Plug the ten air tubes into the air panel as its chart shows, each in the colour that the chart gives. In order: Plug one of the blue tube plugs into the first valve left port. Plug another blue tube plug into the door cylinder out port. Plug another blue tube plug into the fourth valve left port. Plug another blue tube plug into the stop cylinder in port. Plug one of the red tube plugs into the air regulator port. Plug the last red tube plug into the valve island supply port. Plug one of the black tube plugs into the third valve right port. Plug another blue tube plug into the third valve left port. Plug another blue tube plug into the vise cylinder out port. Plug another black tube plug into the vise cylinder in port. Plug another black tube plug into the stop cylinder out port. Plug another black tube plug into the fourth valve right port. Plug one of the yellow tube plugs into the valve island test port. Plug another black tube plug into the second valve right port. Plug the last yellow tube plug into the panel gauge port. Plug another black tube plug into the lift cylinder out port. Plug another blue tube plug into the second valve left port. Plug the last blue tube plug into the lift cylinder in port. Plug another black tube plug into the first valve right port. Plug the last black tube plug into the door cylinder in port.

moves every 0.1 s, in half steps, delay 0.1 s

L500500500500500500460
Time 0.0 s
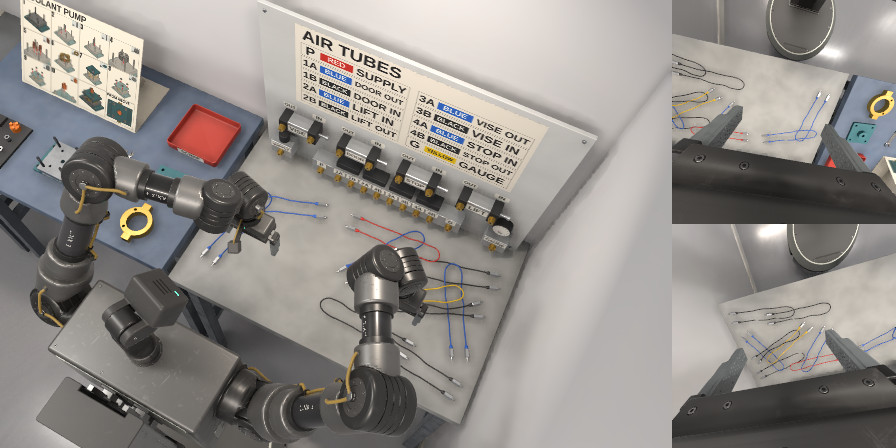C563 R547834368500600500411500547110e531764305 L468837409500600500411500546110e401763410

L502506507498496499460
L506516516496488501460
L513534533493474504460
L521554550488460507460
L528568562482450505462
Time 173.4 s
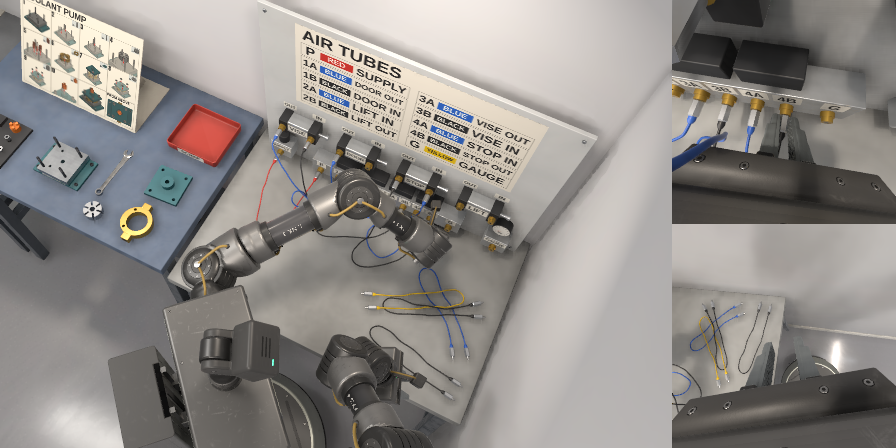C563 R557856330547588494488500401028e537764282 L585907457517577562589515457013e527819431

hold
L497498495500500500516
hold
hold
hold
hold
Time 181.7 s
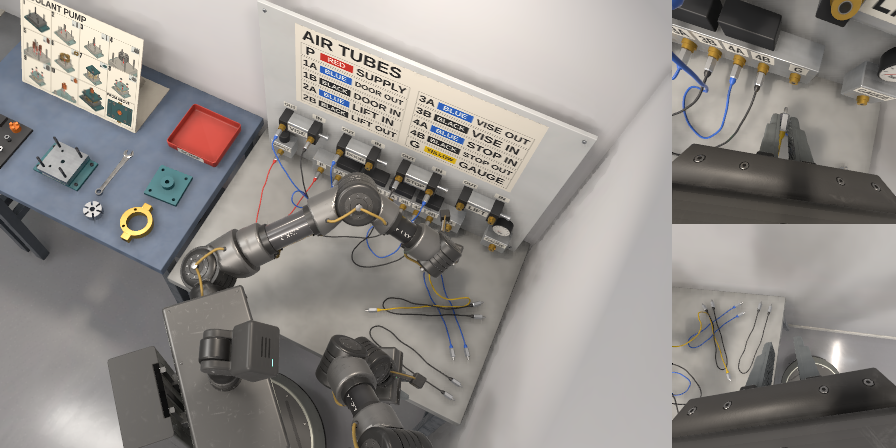C563 R557856329547588494488500401028e537764282 L593902440521585548591501459013e528813425

L520538533506506495500e502548528
L510524522e501532517
L505510510e500514508
L501502502500500500500
hold
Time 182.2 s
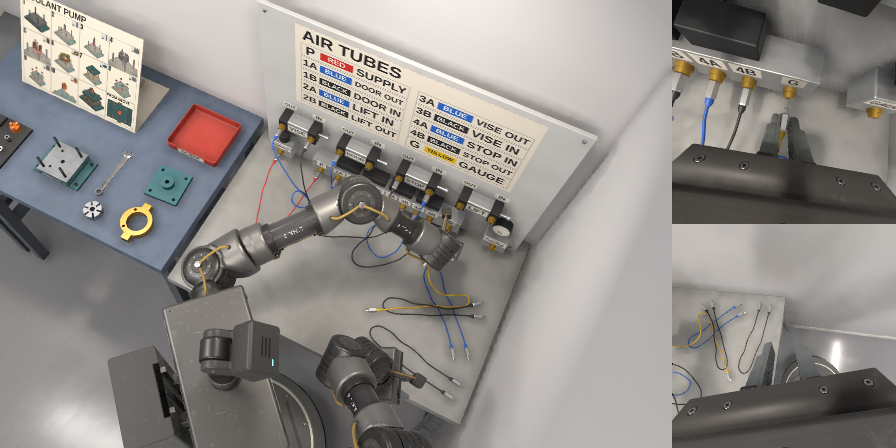C563 R557856329547588494488500401028e537764282 L596907445524584549590500456013e529821429

hold
L501500504
L504498509e497508510
L506498516e499514512
L508498521e499514510
L510498522
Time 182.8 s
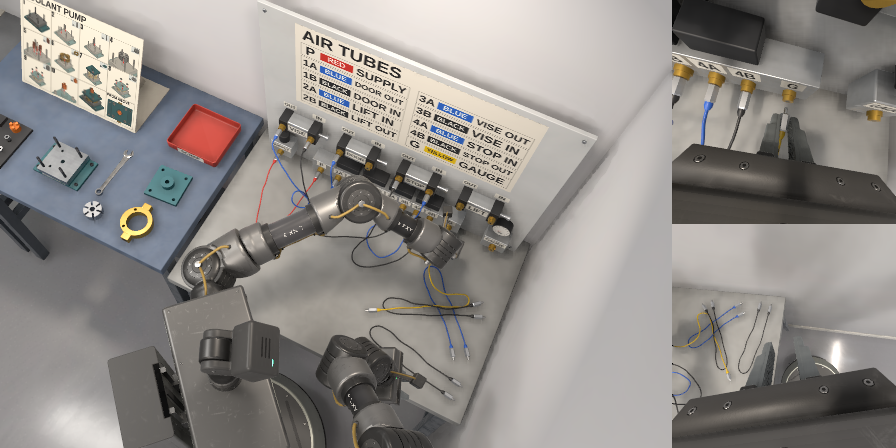C563 R557856329547588494488500401028e537764282 L597907447524584549590500456013e529823430

L509498519
L507498519
L507498519
L507498519
L504498514
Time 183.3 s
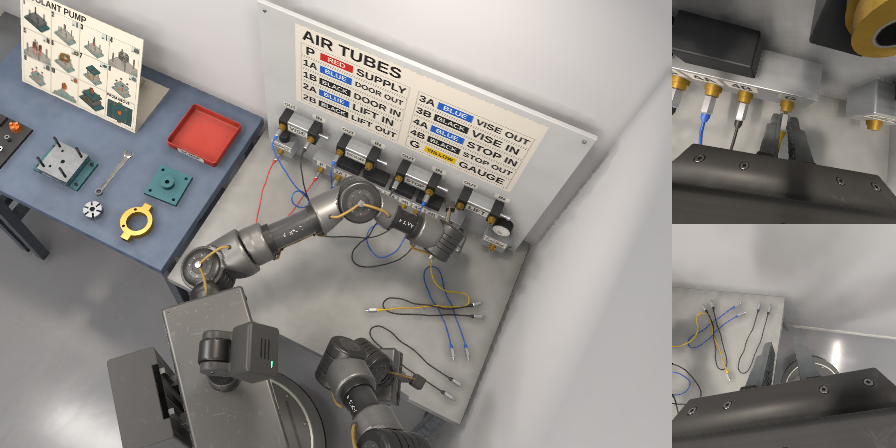C563 R557856329547588494488500401028e537764282 L598907450523585548590500456013e529824431

L501498504
L498498499
L497498497
hold
hold
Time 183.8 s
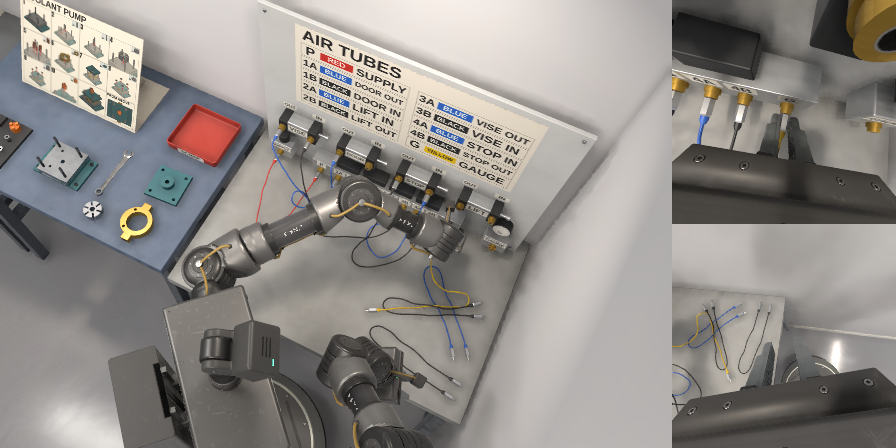C563 R557856330547588494488500401028e537764282 L598907450524584549590500456013e528824431

L496498499500500500516
hold
hold
hold
L501498498
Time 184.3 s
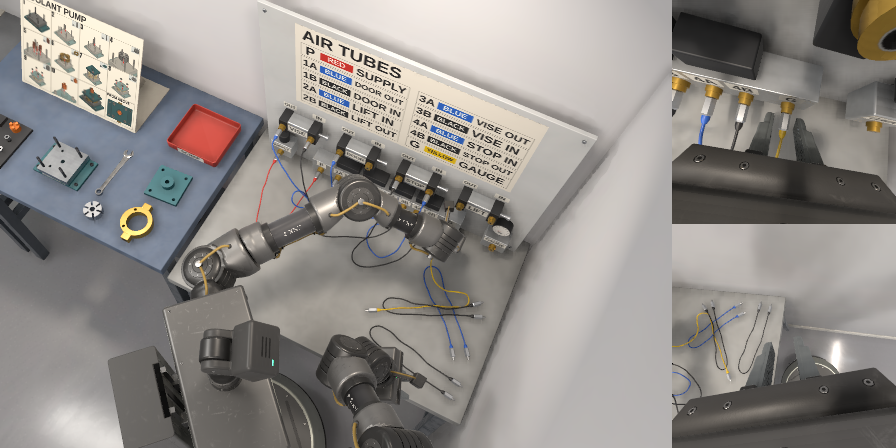C563 R557856329547588494488500401028e537764282 L598907450524584549590500456029e528823431

L498492493
L493482488
L486466475500502500500
L480452461500504500500
L478436446502510501500
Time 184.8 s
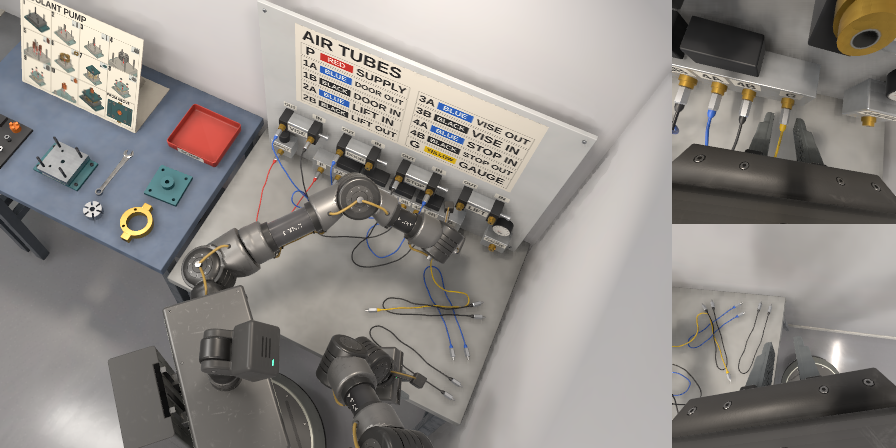C563 R557856329547588494488500401028e537764282 L596902446525584549589500455029e527818431

L483428437502518499500
L492440427502530499500
L500466421502538499500
L518508416503546497500
L535542415503552497500e512514487
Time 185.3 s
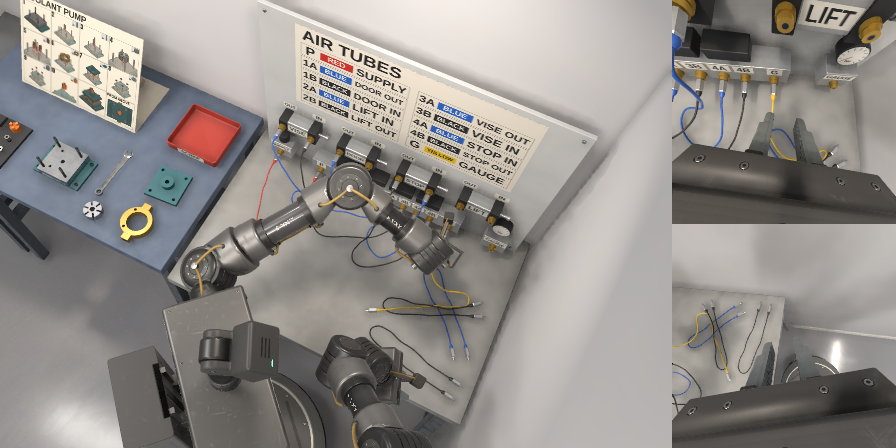C563 R557856329547588494488500401028e537764282 L594889428537582543576500435029e524808430

L549566418503556497500
L554572424504556495500
L551574425504554495500
L546568430502552494500
L534552447500540494500
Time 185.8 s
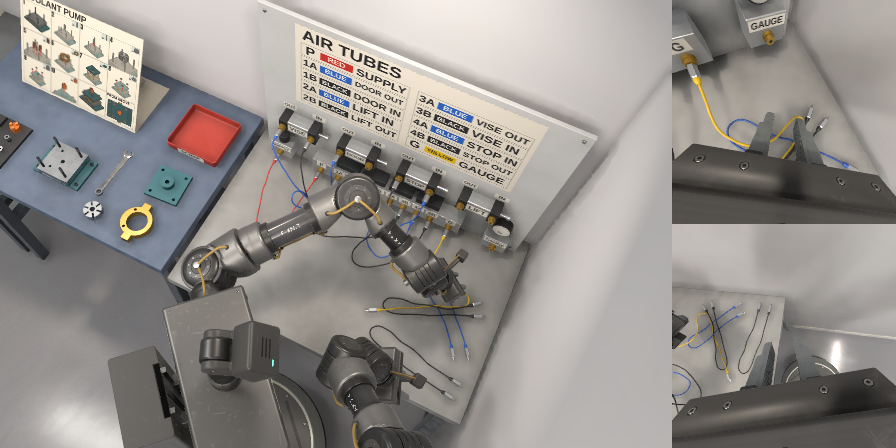C563 R557856329547588494488500401028e537764282 L606906407556579523537501407029e529820428

L521532464499526496500
L509514482
L504504495501504498500
hold
hold
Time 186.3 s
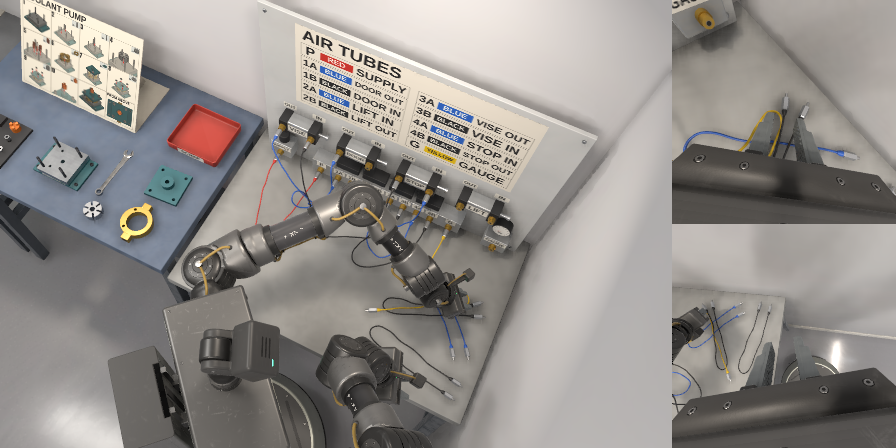C563 R557856329547588494488500401028e537764282 L610912401562578514521501402029e530824428

L500500500
hold
L508502500
L520506504500496500500
L536514506500494500500
L550518508500492500500
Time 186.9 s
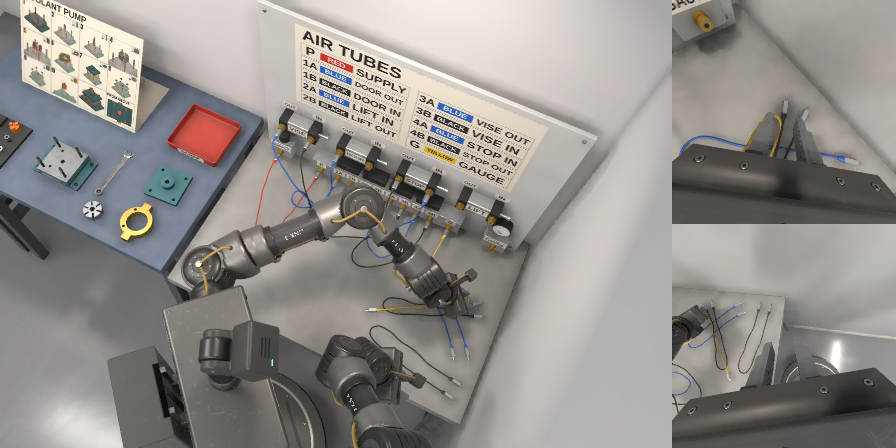C563 R557856329547588494488500401028e537764282 L614913401561578515523500403029e531826425

L545526511500492500500e517548478
L525532507
L507534504
L502524501
L500514500
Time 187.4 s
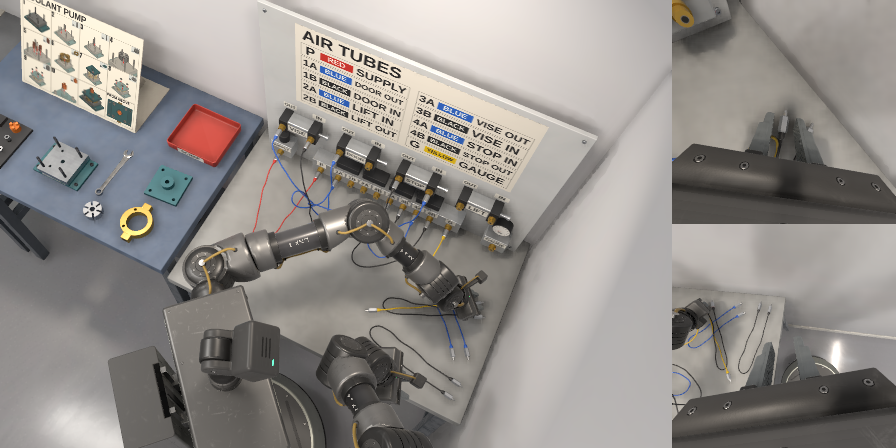C563 R557856329547588494488500401028e537764282 L620921403561578517527500404029e534835422

L500508500
L500502500500498500472
hold
hold
hold
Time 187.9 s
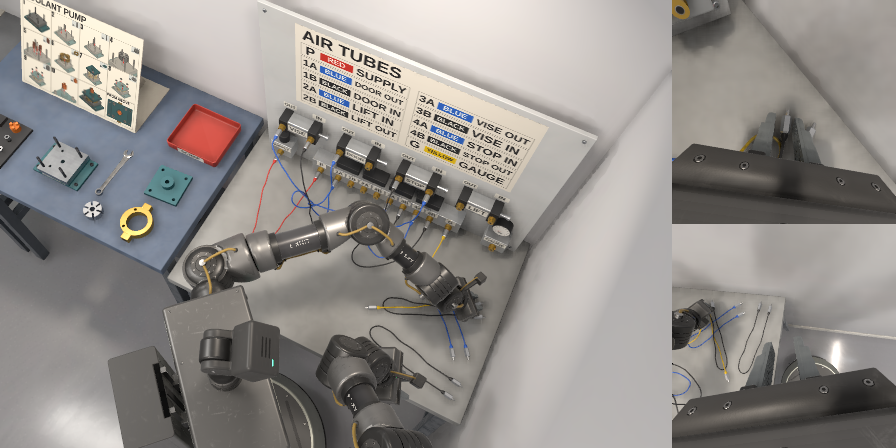C563 R557856329547588494488500401028e537764282 L620922403560578518527500404014e534836422

hold
hold
L496494499
L492486498
L478470496
L460452493
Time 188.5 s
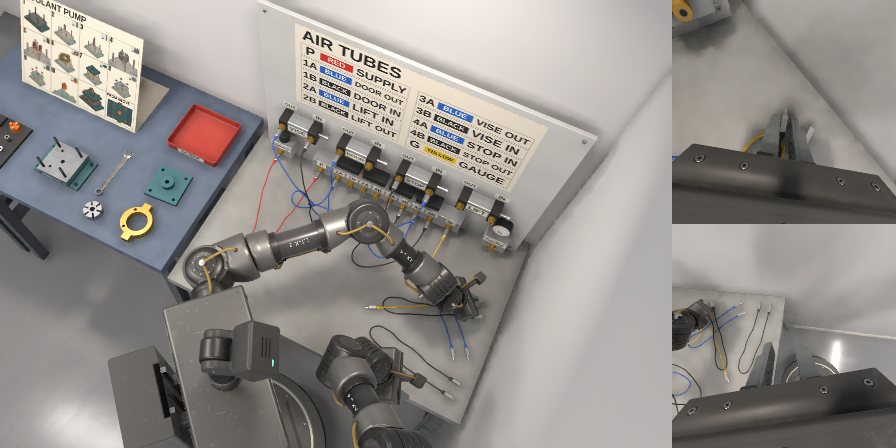C563 R557856329547588494488500401028e537764282 L619920402561578517527500404013e533833423

L442436498500496500500
L426432510500492500500
L417432528500488500500e465432542
L412436543499484502500e458430544
L412440551499480502500
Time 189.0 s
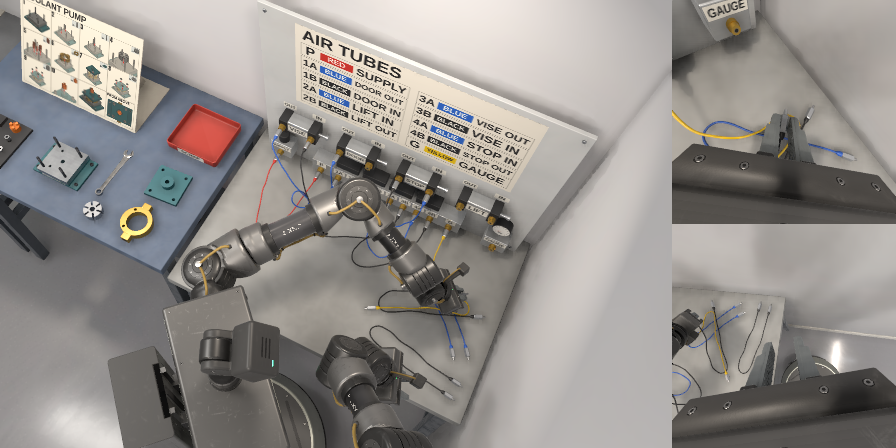C563 R557856329547588494488500401028e537764282 L602903405560577521533500406013e525817434

L410442551499476502500
L406444550499472502500
L404446549501466502500e465428500
L402450549501462502500e463414483
L398456549501460502500e460410472
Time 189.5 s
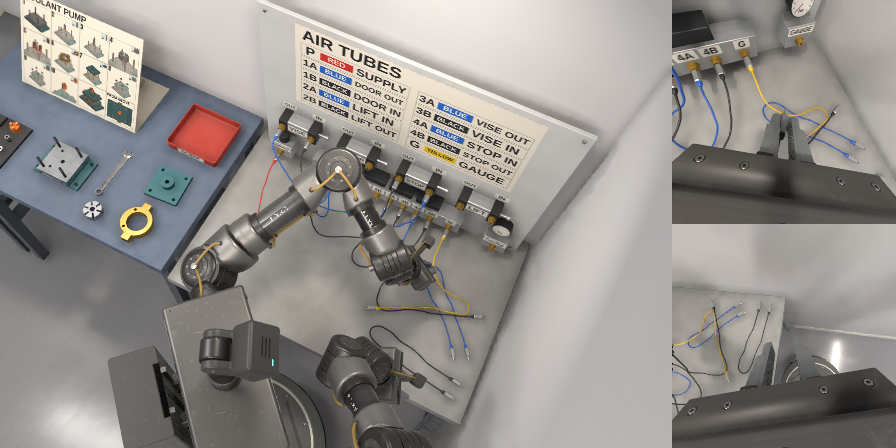C563 R557856329547588494488500401028e537764282 L578889418553577534554499416013e515800438

L396464555501460502500e459426484
L402472563501462502500e456438493
L408478573499466502500e448446506
L413482585499468502500e442462527
L422492588500472500500e447486547
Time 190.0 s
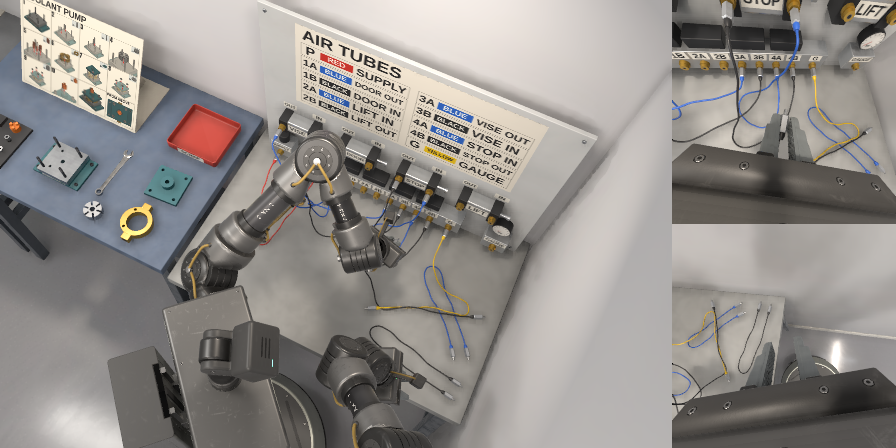C563 R557856329547588494488500401028e537764282 L553880434540578549578500437013e502784439

L435510587500476500500e456508556
L456536581499480502500
L479566577501484502500
L498586572502488501500
L507592569500492500500
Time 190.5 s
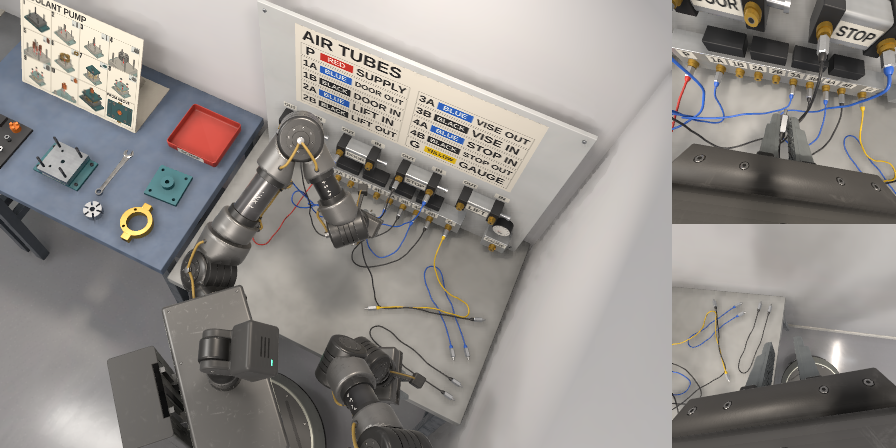C563 R557856329547588494488500401028e537764282 L541889455529578555588500453013e498795453

L511580562501494498500
L513564554
L514542537e495548530
L510524522500500500500e491536524
L507512512e494524515
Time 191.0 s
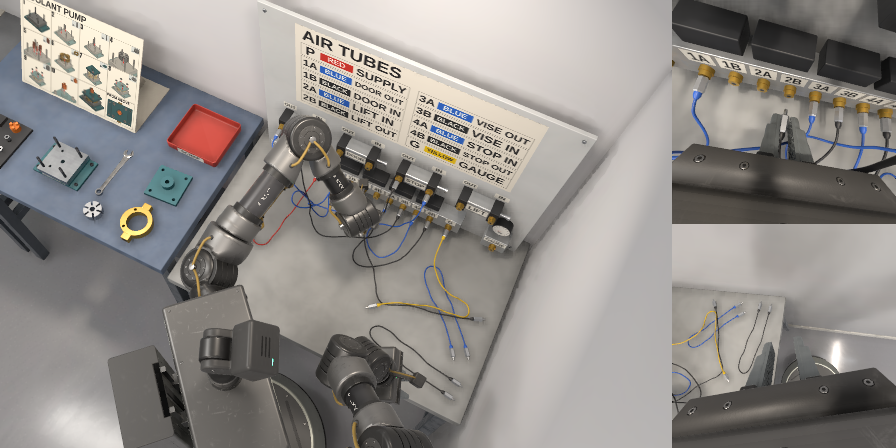C563 R557856329547588494488500401028e537764282 L544906469528578557590500456013e497810462

hold
hold
hold
hold
hold
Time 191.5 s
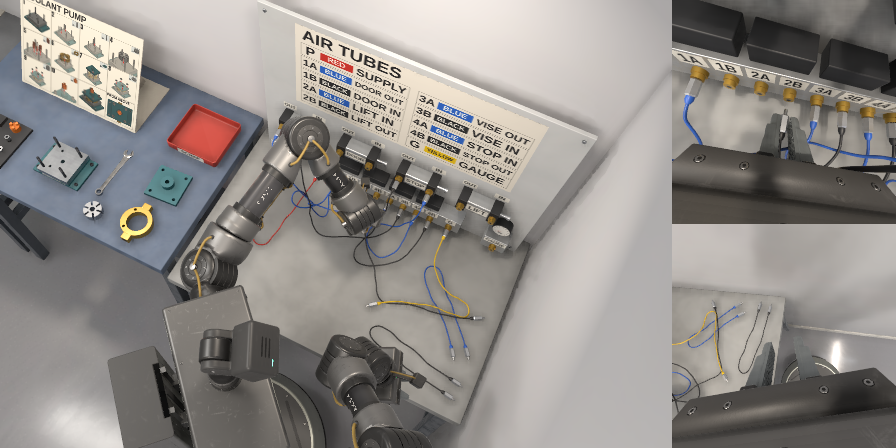C563 R557856329547588494488500401028e537764282 L545907470528578557590500456013e497811463

L503500505
L506498508
L508498515
L511498520e487514515
L510498522e484520520
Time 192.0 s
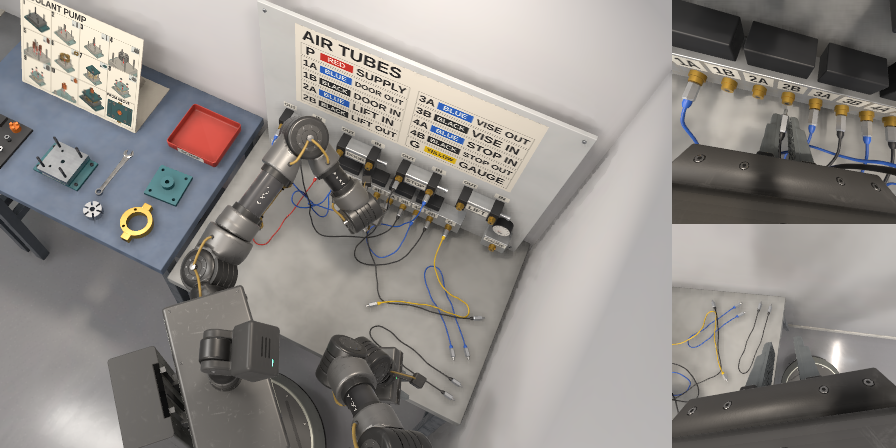C563 R557856329547588494488500401028e537764282 L546907472527578557590500456013e496812465

L508500521e484518518
L509500519e488514513
L509500519e494508507
hold
L505500510
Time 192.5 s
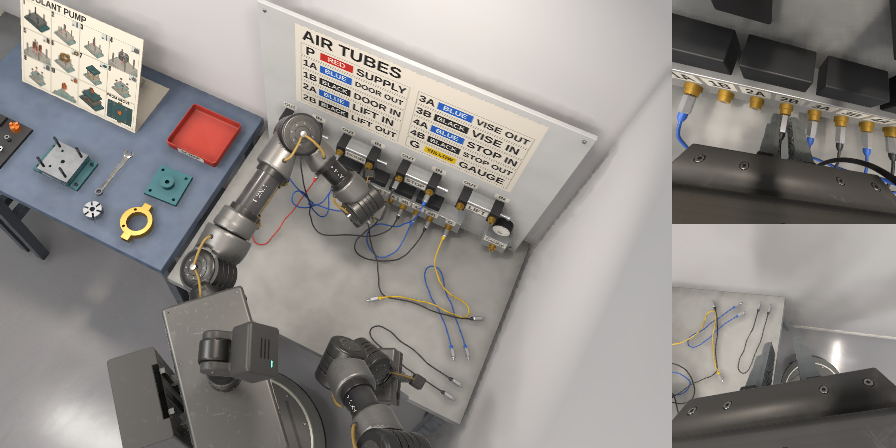C563 R557856329547588494488500401028e537764282 L548907475527579555590500456013e493815468

L503500505
L499500498
L499500496
hold
hold
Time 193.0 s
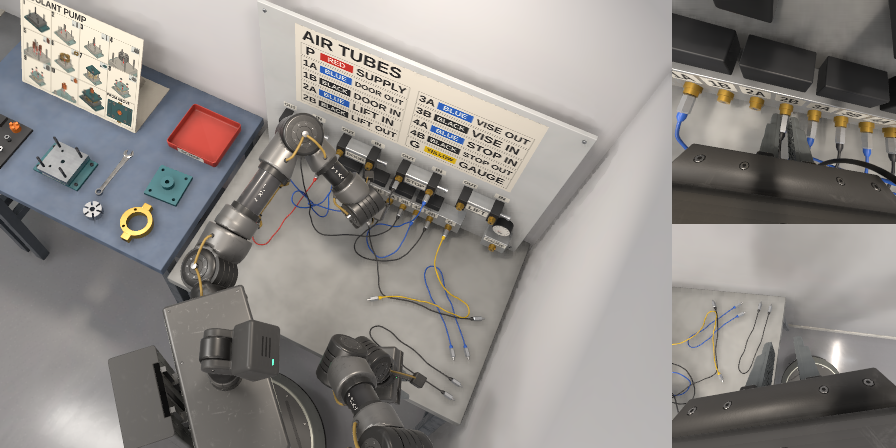C563 R557856330547588494488500401028e537764282 L548907475528578557590500456013e494815467

L499500498500500500516
hold
hold
hold
L499498498
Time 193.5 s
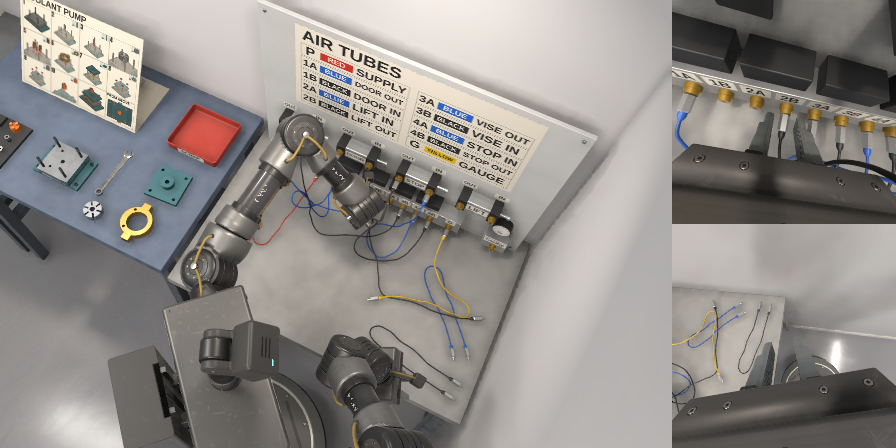C563 R557856329547588494488500401028e537764282 L548907475528577557590500456029e494815467

L496492493
L494484486498500499500
L488468469489498495500
L482452455478494489500
L478436446470486487500
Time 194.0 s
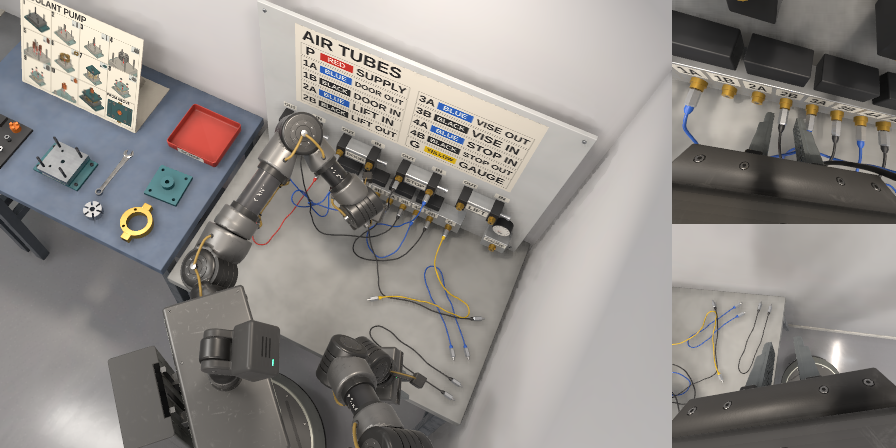C563 R557856329547588494488500401028e537764282 L546902470529580553590496457029e490810468

L478426441464480489500
L480418434459474490500e441446502
L481418430459470490500e447448497
L489434432463464491500e470458489
L496460436469460491500e499470483
